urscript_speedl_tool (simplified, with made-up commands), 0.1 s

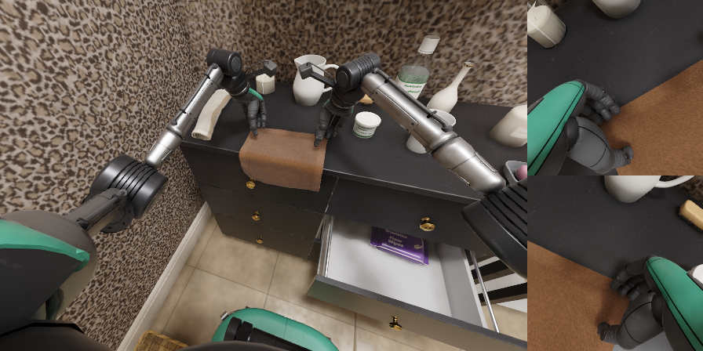R 143 389 465, -26 95 -20, 31 28 91, 47, tips 14 16 124, 21 77 125, 4 78 125, -13 78 122, -27 80 110. L -35 390 522, 9 95 -30, -29 -26 -92, 47, tips 15 -16 124, 21 -78 125, 4 -78 125, -12 -78 121, -28 -80 110. Base. Head 18 42. Camera 1266, -4 77 64, 100 5 0

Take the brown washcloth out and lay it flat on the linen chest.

right: speedl(in_tool([0.000, 0.000, 0.000, 0.00, 0.00, 0.00]), a=5)
right: rq_move(125)
right: set_thumb([0.000, 0.000, 0.000])
right: set_index([0.000, 0.000, 0.000])
right: set_middle([0.000, 0.000, 0.000])
right: set_ring([0.000, 0.000, 0.000])
right: set_little([0.000, 0.000, 0.000])
left: speedl(in_tool([0.000, 0.000, 0.000, 0.00, 0.00, 0.00]), a=5)
left: rq_move(123)
left: set_thumb([0.000, 0.000, 0.000])
left: set_index([0.000, 0.000, 0.000])
left: set_middle([0.000, 0.000, 0.000])
left: set_ring([0.000, 0.000, 0.000])
left: set_little([0.000, 0.000, 0.000])
set_base([0.000, 0.000, 0.00])
set_head([0.00, 0.00])
